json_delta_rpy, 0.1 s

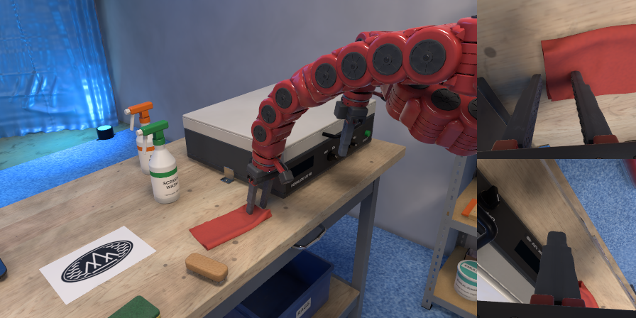R 558 -170 137, 16 0 -99, -76 64 -12, 0. L 680 35 15, 21 2 -98, 13 99 5, 35. Camera 121 629 553, 65 -62 -44, -71 -70 -5

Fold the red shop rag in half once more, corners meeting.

{"left": {"position": {"x": 0.1, "y": 0.4, "z": -0.8}}}
